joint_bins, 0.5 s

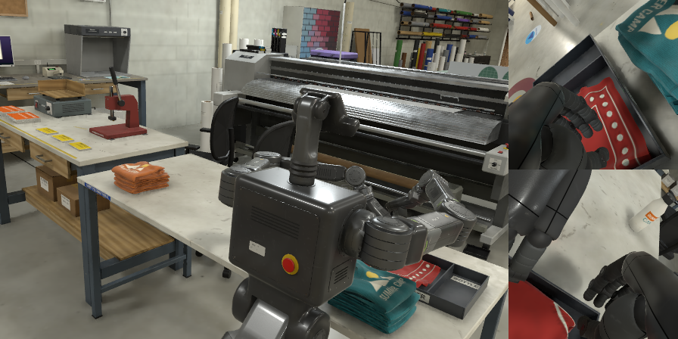R joints 85 11 -77 46 108 -73 -60, 597 -7 113, 0 0 -100, -1 100 0, 19, tips 15 30 124, 21 64 125, 4 64 126, -13 64 122, -28 66 109. L joints 86 29 -86 93 101 -58 -30, 458 -6 113, 0 0 -100, -2 100 0, 19, tips 15 -30 124, 21 -64 125, 4 -64 125, -13 -64 122, -27 -66 109. Torso joints 279. Base. Camera -839 -579 778, 72 62 -31, 67 -74 6

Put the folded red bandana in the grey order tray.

128 129 129 129 128 128 128 50 128 128 128 128 128 128 128 128 128 128 128 128 128 128 128 130 128 128 129 128 126 130 52 128 128 128 128 128 128 128 128 128 128 128 128 128 128 128 128 128 128 128
